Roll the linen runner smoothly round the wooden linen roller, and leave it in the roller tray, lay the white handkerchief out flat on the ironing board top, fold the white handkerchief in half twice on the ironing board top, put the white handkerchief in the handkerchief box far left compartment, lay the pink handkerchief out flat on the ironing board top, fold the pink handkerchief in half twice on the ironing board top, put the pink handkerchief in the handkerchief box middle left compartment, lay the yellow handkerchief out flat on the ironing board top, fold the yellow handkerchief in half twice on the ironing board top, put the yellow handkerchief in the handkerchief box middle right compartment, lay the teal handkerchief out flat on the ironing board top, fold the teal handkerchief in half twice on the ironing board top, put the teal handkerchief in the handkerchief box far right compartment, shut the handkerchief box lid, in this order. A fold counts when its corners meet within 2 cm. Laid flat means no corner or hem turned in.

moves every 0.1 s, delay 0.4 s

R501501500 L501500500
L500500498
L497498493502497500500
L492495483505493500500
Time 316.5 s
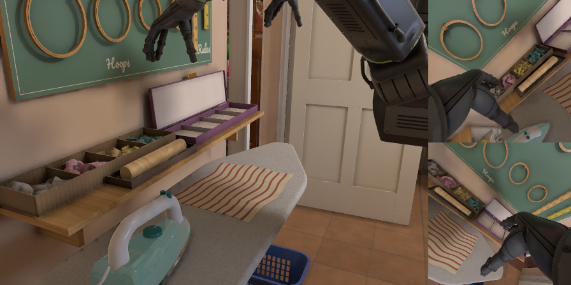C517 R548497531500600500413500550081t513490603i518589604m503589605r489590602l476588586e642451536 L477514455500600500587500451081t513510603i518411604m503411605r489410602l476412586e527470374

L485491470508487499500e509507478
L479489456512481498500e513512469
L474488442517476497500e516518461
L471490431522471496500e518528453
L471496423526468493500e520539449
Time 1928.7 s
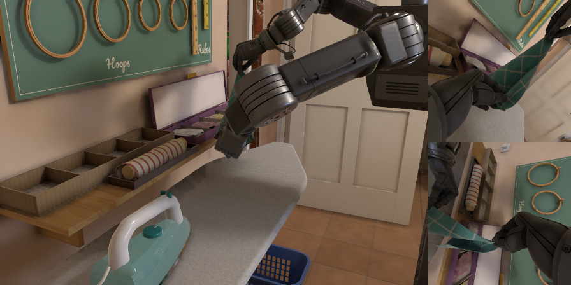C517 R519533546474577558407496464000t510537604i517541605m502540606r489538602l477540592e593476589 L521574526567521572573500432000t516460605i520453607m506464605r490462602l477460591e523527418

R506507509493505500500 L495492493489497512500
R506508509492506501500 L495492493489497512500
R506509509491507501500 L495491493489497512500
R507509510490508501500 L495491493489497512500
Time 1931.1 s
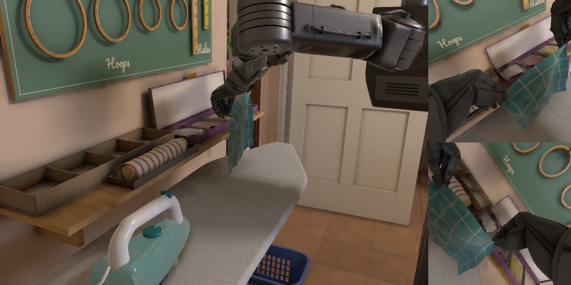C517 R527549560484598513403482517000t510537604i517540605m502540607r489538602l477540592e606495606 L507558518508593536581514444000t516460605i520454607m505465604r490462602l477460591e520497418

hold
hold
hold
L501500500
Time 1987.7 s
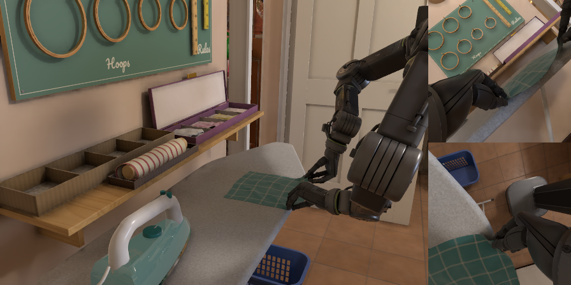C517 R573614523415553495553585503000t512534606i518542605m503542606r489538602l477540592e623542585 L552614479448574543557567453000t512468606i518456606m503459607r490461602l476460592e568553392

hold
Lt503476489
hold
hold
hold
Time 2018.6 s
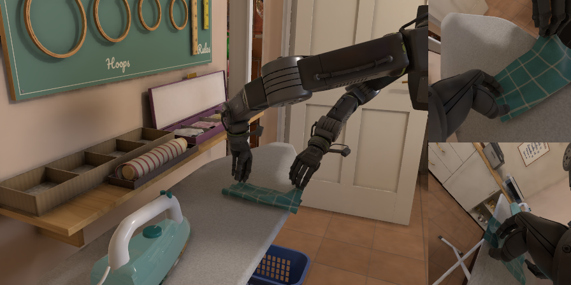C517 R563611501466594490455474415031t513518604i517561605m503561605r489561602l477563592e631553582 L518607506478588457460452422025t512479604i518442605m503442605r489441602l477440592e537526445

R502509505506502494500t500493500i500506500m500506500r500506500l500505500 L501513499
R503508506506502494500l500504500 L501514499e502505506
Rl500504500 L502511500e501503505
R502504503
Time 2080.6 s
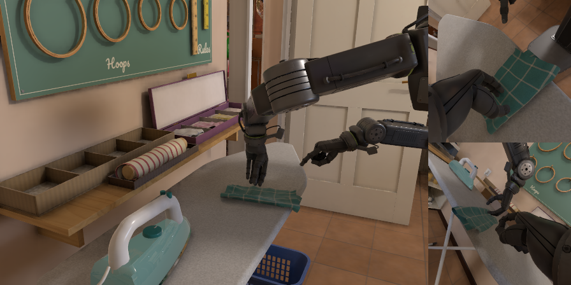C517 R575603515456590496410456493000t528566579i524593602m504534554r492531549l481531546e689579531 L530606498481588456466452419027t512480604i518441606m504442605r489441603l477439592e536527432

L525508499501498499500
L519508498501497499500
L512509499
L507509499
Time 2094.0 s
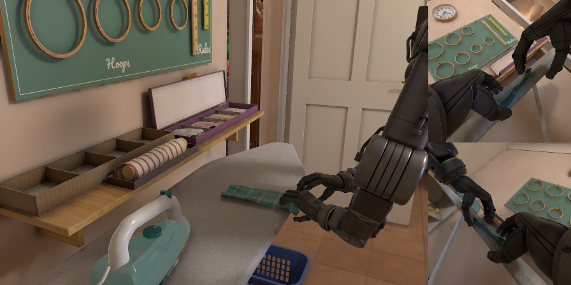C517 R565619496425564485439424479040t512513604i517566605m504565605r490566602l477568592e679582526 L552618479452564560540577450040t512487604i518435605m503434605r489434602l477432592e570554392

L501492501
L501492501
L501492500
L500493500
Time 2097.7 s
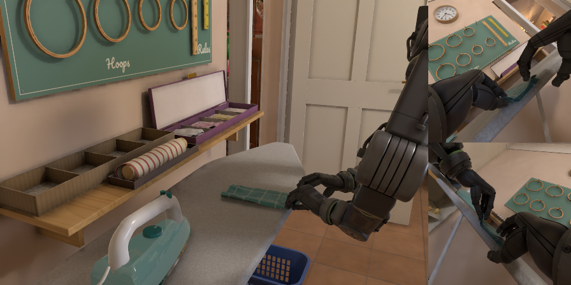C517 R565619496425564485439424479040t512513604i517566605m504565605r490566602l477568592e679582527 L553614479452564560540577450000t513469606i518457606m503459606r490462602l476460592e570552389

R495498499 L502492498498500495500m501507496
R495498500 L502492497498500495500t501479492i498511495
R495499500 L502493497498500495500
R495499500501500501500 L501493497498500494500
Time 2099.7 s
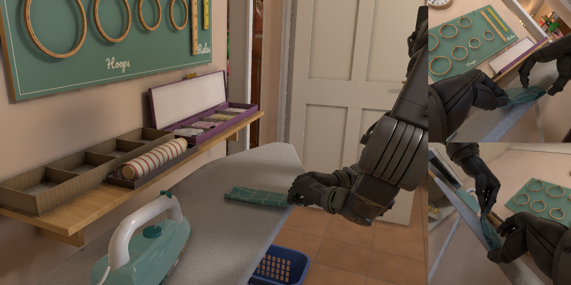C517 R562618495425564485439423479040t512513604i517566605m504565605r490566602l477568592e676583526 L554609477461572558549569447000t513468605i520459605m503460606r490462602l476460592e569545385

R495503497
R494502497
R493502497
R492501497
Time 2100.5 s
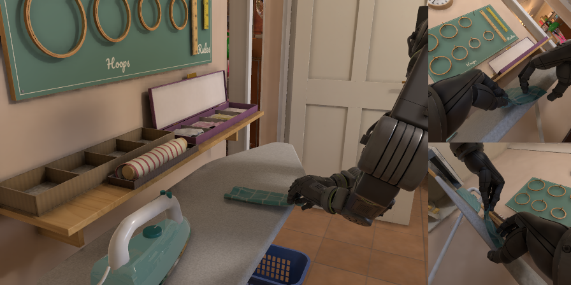C517 R560620494424564485439423479040t512513604i517566605m504565605r490566602l477568592e673583525 L554609477461572558549569447000t513468605i520459605m503460606r490462602l476460592e569545385

R496499498
R497498499
R499497499
R500495500
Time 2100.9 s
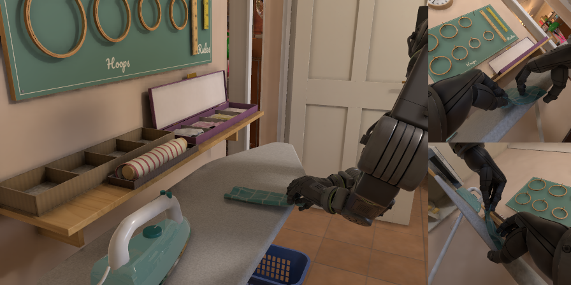C517 R557620493425564485439423479040t512513604i517566605m504565605r490566602l477568592e671583524 L554609477461572558549569447000t513468605i520459605m503460606r490462602l476460592e569545385

R501494500
R501493500
R501493500
R500493500
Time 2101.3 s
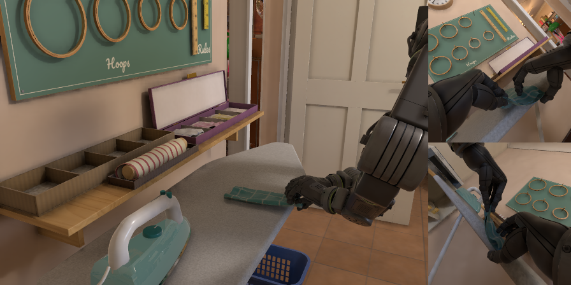C517 R556620492425564485439423479040t512513604i517566605m504565605r490566602l477568592e670583523 L554609477461572558549569447000t513468605i520459605m503460606r490462602l476460592e569545385

R500493501
R500493501
R500493501
R500492500
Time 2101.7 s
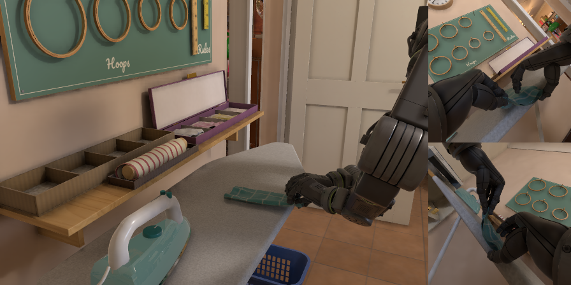C517 R556617492425564485439424478040t512513604i517566605m504565605r490566602l477568592e671583524 L554609477461572558549569447000t513468605i520459605m503460606r490462602l476460592e569545385

R500493500
R500493499
R500493499
R501493499
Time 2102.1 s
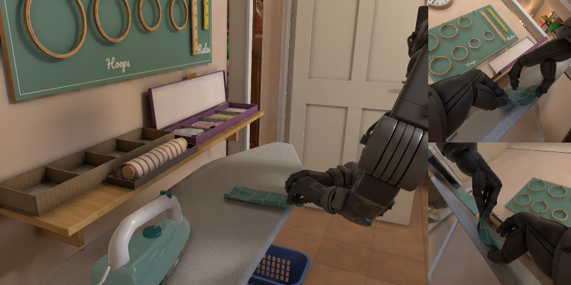C517 R556615493425564485439424478040t512513604i517566605m504565605r490566602l477568592e671583524 L554609477461572558549569447000t513468605i520459605m503460606r490462602l476460592e569545385

R500492500
R500493500
R500495500
hold
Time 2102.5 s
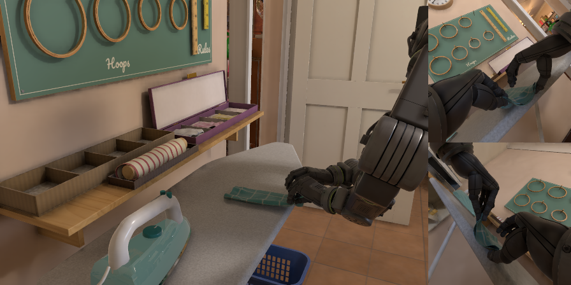C517 R556613492425564485439424479040t512513604i517566605m504565605r490566602l477568592e672583524 L554609477461572558549569447000t513468605i520459605m503460606r490462602l476460592e569545385

hold
hold
hold
R502503502t500504500i500495500m500496500r500496500l500495500
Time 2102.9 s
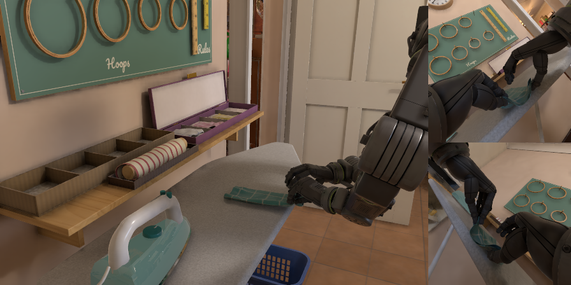C517 R556610492425564485439424478040t512513604i517566605m504565605r490566602l477568592e672583524 L554609477461572558549569447000t513468605i520459605m503460606r490462602l476460592e569545385

R504505503t500508500i500492500m500492500r500492500l500492500
R505507504t500512500i500488500m500488500r500488500l500488500
R506508504t500504500i500494500m500495500r500495500l500495500
R506509504t500503500i500494500m500495500r500495500l501495500
R506509503t500503500i500494500m500495500r500495500l501495500
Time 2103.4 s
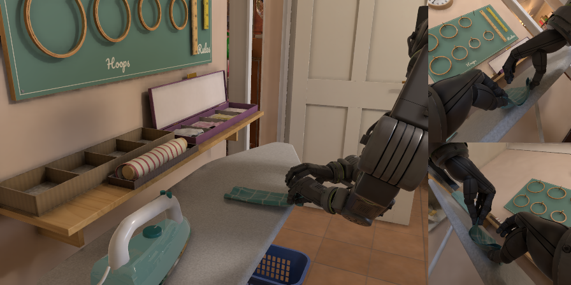C517 R556610492425564485439423478036t512515604i517563605m504563605r490564602l476566592e672583524 L554609477461572558549569447000t513468605i520459605m503460606r490462602l476460592e569545385

R505507502
Rt500504500i500494500m500495500r500494500l500495500
Rt500505500i500494500m500495500r500495500l500495500
R501501500i500494500m500495500r500495500l500495500
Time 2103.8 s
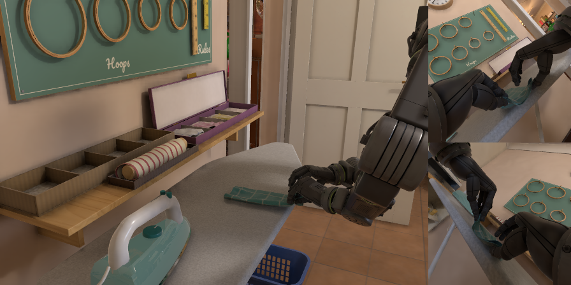C517 R558612493425564485439423478020t512522604i517554606m504554605r490555602l477557592e673583525 L554609477461572558549569447000t513468605i520459605m503460606r490462602l476460592e569545385

Rt500505500i500493499m500495500r500494500l500495500
Rt500505500i500493499m500495500r500494500l500495500
Rt500505500i500494498m500495500r500494500l500495500
Rt500506500m500494500r500494500l500495500
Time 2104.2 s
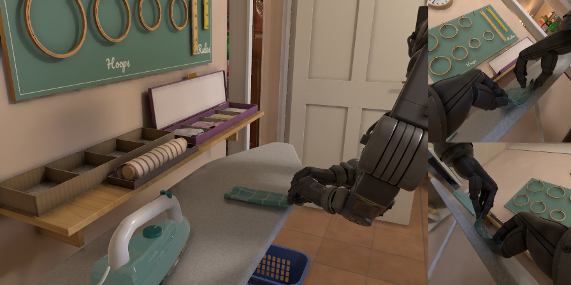C517 R558613494425564485439423479008t513527605i517547606m504548606r490548602l477550592e674583525 L554609477461572558549569447000t513468605i520459605m503460606r490462602l476460592e569545385

Rt500504499i500498499m500498499l500495500
Rt501511497i500495498m500497498
Rt502518494i499492497m500495497
Rt502521492i498490496m500494497
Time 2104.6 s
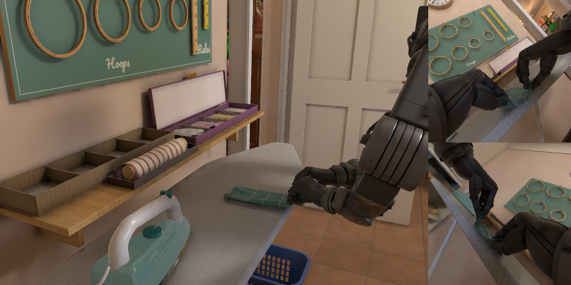C517 R558613494425564485439423479000t512529605i518541605m504543606r490542603l477544592e674583525 L554609477461572558549569447000t513468605i520459605m503460606r490462602l476460592e569545385

hold
hold
hold
hold
hold
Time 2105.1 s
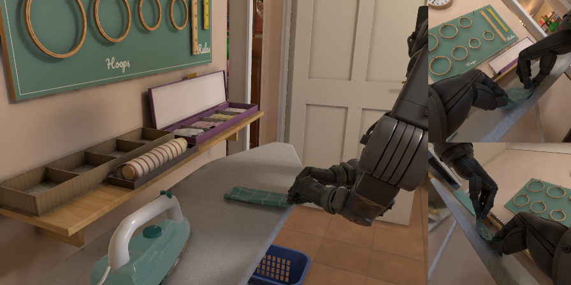C517 R558613494425564485439423479000t512529606i517540605m503541606r490538603l477540592e674583525 L554609477461572558549569447000t513468605i520459605m503460606r490462602l476460592e569545385

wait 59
R500497501498502497500 L499500501499500498500
R499492501497503494500 L497499501499500495500
R498489502495504492500 L494497501498500493500
R497487503495504491500 L493496500498500493500
R496486503495505490500 L492495501498500493500
R495486503495505490500 L492495501497500492500
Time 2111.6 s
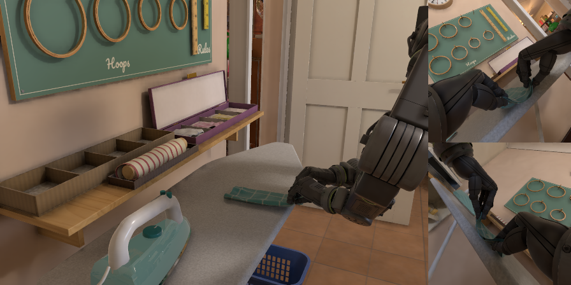C517 R558613494425565485438424480000t511530605i514541605m503541605r490538603l477540592e674583525 L553609477461572557549569447000t513468605i520459605m503460606r490462602l476460592e569545385

R495486503495505489500 L491493502497499491500
R494486504494504488500 L491491502497500490500
R492486505494504487500 L490488502496500489500
R490487506493504486500 L490485503496500488500
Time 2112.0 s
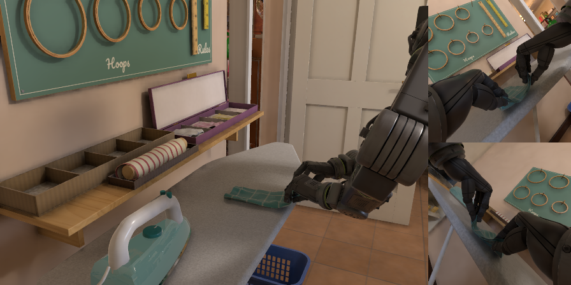C517 R557609494431571485430430486000t511530605i514541605m503541605r490538603l477540592e675583523 L551608477467576556554564445000t513468605i520459605m503460606r490462602l477460592e568542384

R489488506493504486500 L488485503496500488500
R488489506493504486500 L488485504496500488500
R486488507493503486500e475502502 L488487505496501488500
R485488508493503486500e471502510 L487488507496501488500
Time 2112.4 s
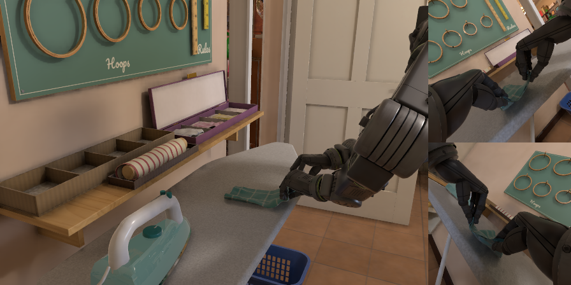C517 R555605495440578483421439494000t511530605i514541605m503541605r490538603l477540592e673583521 L548605477475581553561555443000t513468605i520459605m503460606r490462602l477460592e566538382

R483487509492503486500e467502519 L485488508495501487500
R482488510492503487500e465501523 L483489509495501487500
R482490509492502487500e464499525 L483491509495502487500
R483493509492502487500e464497526 L483494509495502487500
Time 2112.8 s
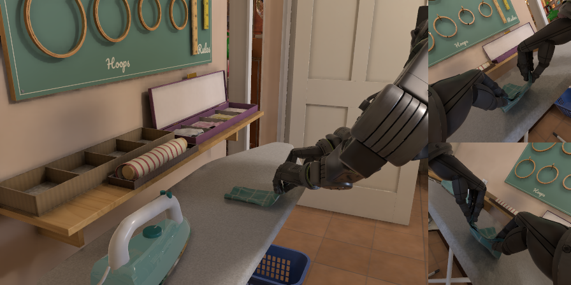C517 R552602497452585479413451501000t511530605i514541605m503541605r490538603l477540592e668583519 L545601478486586549567545441000t513468605i520459605m503460606r490462602l477460592e564533381

R482496509493501488500e464495528 L483496508496502488500
R482498509494501489500e464493529 L483498508496501489500
R480499510494501489500e464491530 L482499508496501491500
R480500510494501490500e464489530 L481500509496501491500
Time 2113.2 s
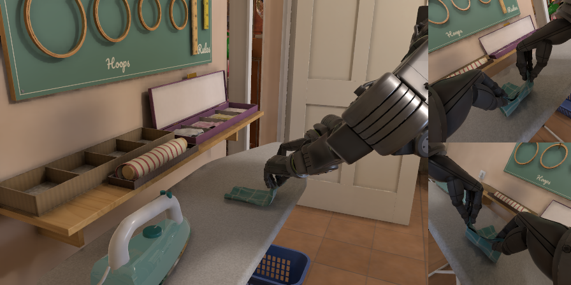C517 R547598500463589473407464507000t511530605i514541605m503541605r490538603l477540592e657584525 L540598481499590544572532438000t513467605i520459605m503460606r490462602l477460592e561529382

R480500511494501490500e465487530 L481501509496502492500
R481501510494500490500e467486528 L481500510496502492500
R482501509495500491500e470486524 L483501510496502493500
R484503508497500493500e474486520 L484502508496501494500
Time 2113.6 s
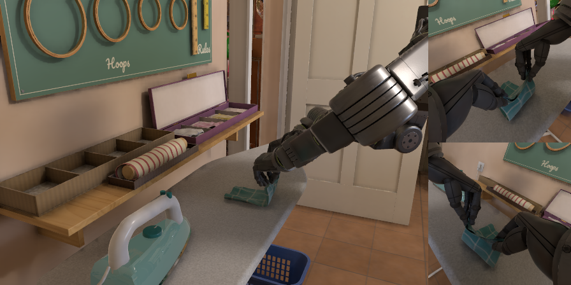C517 R541597502474591467403476511000t511530605i514541605m503541605r490538603l477540592e647582534 L535597483510591540574520436000t513467605i520459605m503460606r490462602l477460592e557526385

R485504507497499494500e478487516 L486504508496501495500
R486506507498499495500e480488513 L486506507496501496500
R487508507498499495500e482489509 L487508508497501496500
R487510508498500495500 L486510508497501496500
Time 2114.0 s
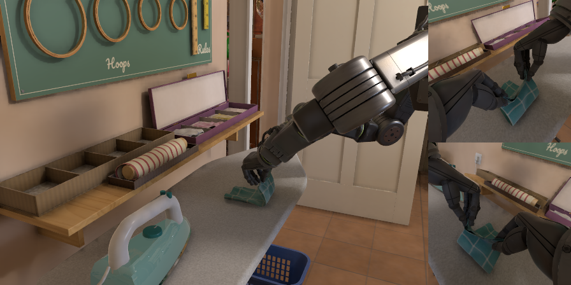C517 R535598505483591462402487512000t511530605i514541605m503541605r490538603l477540592e636578542 L529597486519591536574511433000t513467605i520459605m503460606r490462602l477460592e552523390

R487511508498500495500 L487511507497501496500
R487512508498499496500 L487511506497502496500
R488513507499499496500 L487511506497502496500
R487513507499498496500 L486511505497502497500
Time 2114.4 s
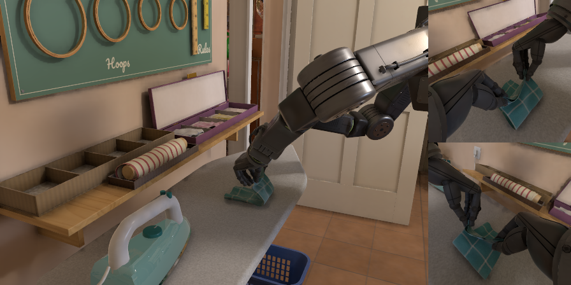C517 R531600507489591460401493511000t511530605i514541605m503541605r490538603l477540592e630574546 L525599488524591533573505432000t513467605i520459605m503460606r490462602l477460592e547521396

R487513506499499496500 L486513506496501497500
R487513505500498496500 L486514506496501498500
R489513505500499496500 L488514505496501498500
R490511506500498497500 L489512504497502498500
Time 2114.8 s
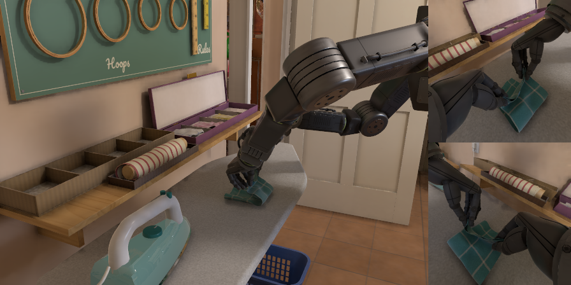C517 R526603509494590458401498511000t511530605i514541605m503541605r490538603l477540592e625572547 L521603490529591530572500431000t513467605i520459605m503460606r490462602l477460592e542517404

R492510506500499498500 L490511504
R493509506e489491503 L491509504
R493509504e490491504 L492509504499500500500
R494508503e490491505 L494508504
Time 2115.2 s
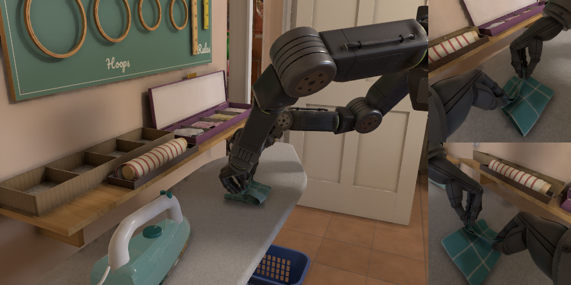C517 R522607510499590457400503509000t511530605i514541605m503541605r490538603l477540592e620569546 L517607492532591526571495430000t513467605i520459605m503460606r490462602l477460592e537513414

R495508503e491492504 L495508503
R496507503e493493504 L496506503
R498505502 L498505502
hold
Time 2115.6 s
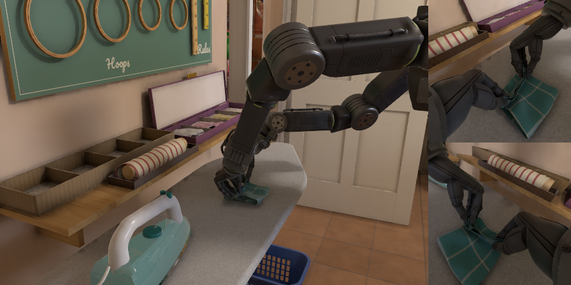C517 R520610512501590457400505508000t511530605i514541605m503541605r490538603l477540592e616566546 L514610493534591525570494429000t513467605i520459605m503460606r490462602l477460592e535511423

hold
hold
hold
hold
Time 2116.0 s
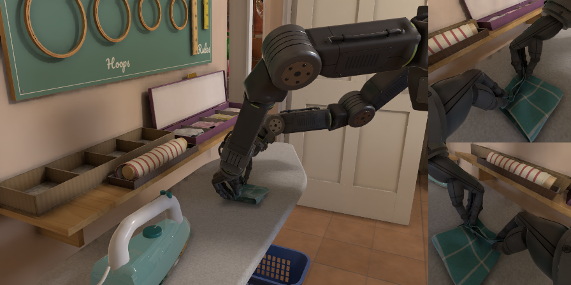C517 R518612513501590457400504508000t511530605i514541605m503541605r490538603l477540592e614564548 L512611494533591525570493429000t513467605i520459605m503460606r490462602l477460592e535512426

hold
hold
hold
hold
R501500500
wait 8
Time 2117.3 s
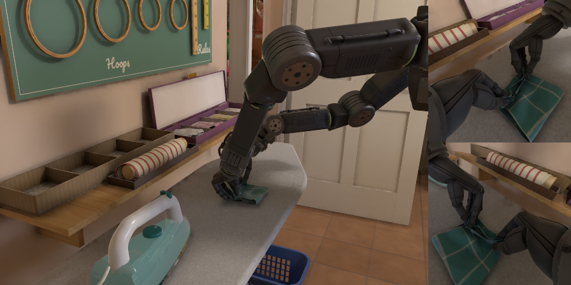C517 R518612513501590457400504508000t511530605i514541605m503541605r490538603l477540592e614564548 L512612494533591524570493429000t513467605i520459605m503460606r490462602l477460592e535513426

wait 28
R499500500 L499500499
R497501500e494494502 L497501499
R496501500e492492503 L496501499
R496501500e492492504 L496502500t502481493
R497501501t503515495i503493497m501498498r500503500l500503500 Lt501486494i497506497m500503497r499497500l500498500
R498500501t502509498i503498499m501502499r500506500l499505500 L499501500t501492497i498503499m500501498r499496500l500497500
R499500501t502498499i502509500m500510499r500512500l499514501 Lt500502499i498494500m500492499r500490501l500491500
Rt501496500i500512501m500510500l500510500 L500500500t501506499i500486501m501488499r500489500l500490500
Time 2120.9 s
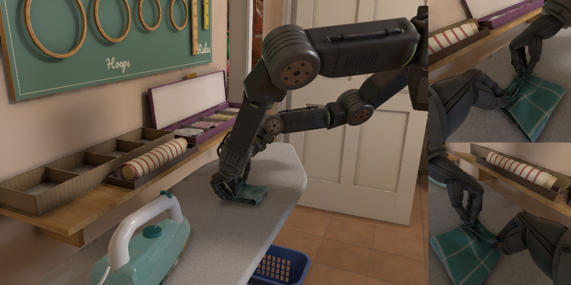C517 R517612512501590457400504508000t511530605i514541605m503541605r490538603l477540592e613562548 L511612494533591525570493429000t513467605i520459605m503460606r490462602l477460592e535512427

Rt500494499i500510499m500509500r500508500 Lt501507499i499485500m501489499r500490500
Rt500496500i500504500m500504501l501503499 Lt501505500i499492499m500495500l500494500
Rt500499500m500501500 Lt500502500i499500499
R501500500t500497500i500502500m500502500r500504500l500505500 Lt500503501i500501500m500498501r500496500l500495500
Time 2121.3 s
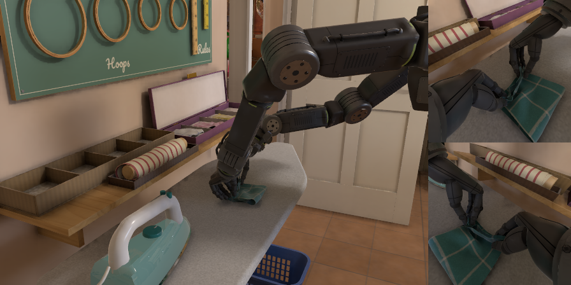C517 R516612513501590457400504508002t513531604i518546605m503547605r490546602l475549593e611561549 L510612494533591524570493429000t512468605i518456606m503456605r489455602l477454592e534512428

R500500500i500502500 L500500500t500502500
R499500500e496495502 Lt500503500i500498500m500497500r500497500l500496500
R498501501t500498500i500502500m500502500r500502500l500502500e494493503 L498501501
R496501503t500498500i500502500m500502500r500502500l500502500e493491504 L496501502t500502500i500498500m500498500r500498500l500498500
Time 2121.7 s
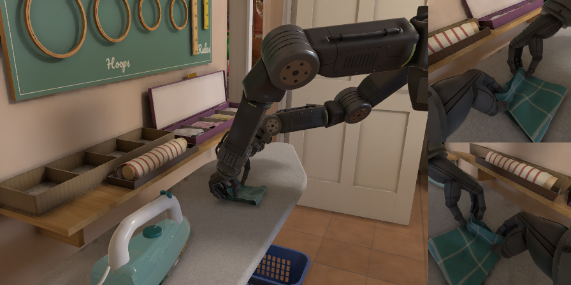C517 R516612513501590457400504508014t513527604i518553605m503553605r490552602l477553592e611561549 L510612494533591524570493429014t513474604i517446605m503448605r489448602l477447592e534512428

R495501505e492490503 L494501503
R494500506e491490502 L492501504
R494500506e491490501 L492500504
R494500507e491490500 L491500504
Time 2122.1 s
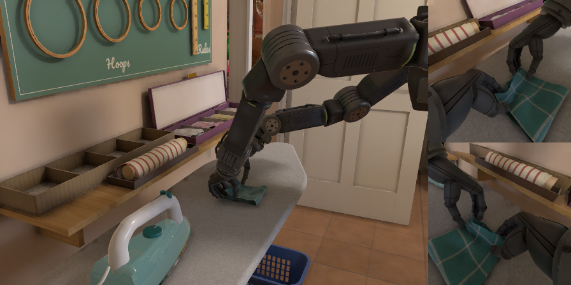C517 R515612513501590457400504508019t513524604i518555605m503555605r490556602l476557592e610560549 L510612494533591524570493429019t513477604i517445605m503445605r489444602l477442592e534512429

R493499507e491490500 L492500504
R494499507e491490500 L493500504
L495500503
R498499503
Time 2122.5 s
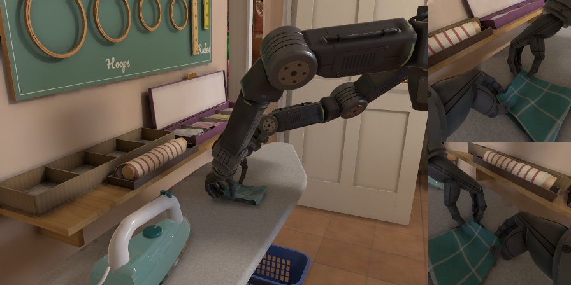C517 R513613514501590457400504508021t513523604i518556605m503556605r490557602l476558592e608557550 L507612495533591524570493429021t513477604i518444605m503444605r489443602l477442592e534513431

hold
hold
hold
R501496500503501502500t500499500i500501500m500501500r500501500l500501500 L499496500500499503500t500501500i500499500m500499500l500499500
